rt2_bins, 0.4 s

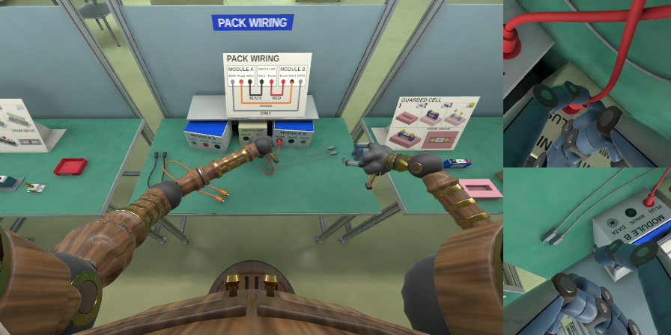R 616 -446 205, 65 31 -69, 63 29 72, 0, tips 0 35 114, 25 0 179, 0 -8 139, -25 0 179. L 809 -49 63, 67 -1 -74, -74 0 -67, 0, tips 0 -34 115, 11 2 178, 0 8 140, -12 2 178. Base. Head 0 56. Camera 106 -4 878, 56 0 -83, 0 -100 0

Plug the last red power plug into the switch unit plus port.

0 128 128 128 128 128 128 255 128 128 128 128 128 128 128 128 128 128 128 128 130 129 127 128 128 128 255 128 128 128 128 128 128 128 128 128 128 128 128 128 128 128 128 128
